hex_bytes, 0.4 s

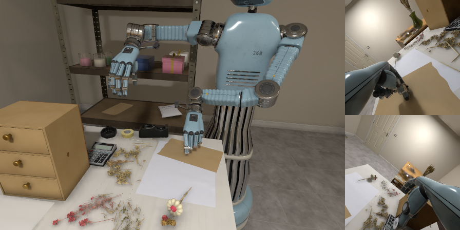R -155 211 691, 0 100 0, -14 0 -99, 108, tips 16 23 126, 25 155 127, 7 155 127, -11 156 122, -28 156 103. L 80 471 676, 0 100 0, 15 0 99, 7, tips 17 -66 127, 16 -109 127, 7 -69 80, -9 -62 66, -21 -61 57. Camera 493, 1 42 91, 100 -3 0

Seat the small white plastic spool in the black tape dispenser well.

8008008008008008000008008008008008008008008008008008008008008008007F97FC764800800800FFF8008008007FF80F7FA8058017F47F88077CF7F27FC7CC
